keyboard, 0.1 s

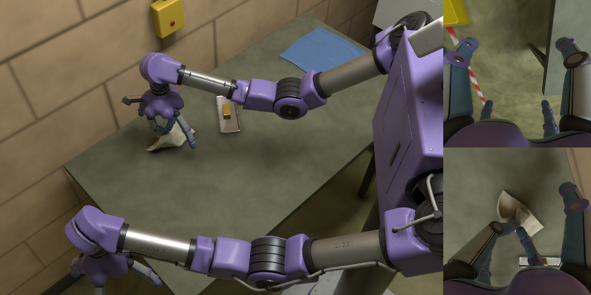R -217 1168 997, -2 100 -1, 61 2 79, 0, tips 0 -9 180, 116 0 177, 0 10 180, -116 0 177. L -309 1151 471, 0 100 0, 14 0 99, 195, tips 0 110 179, 110 0 179, 0 -110 179, -110 0 179. Camera 1244, -2 79 62, 100 3 0

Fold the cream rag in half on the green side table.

R> d4 f7 w5
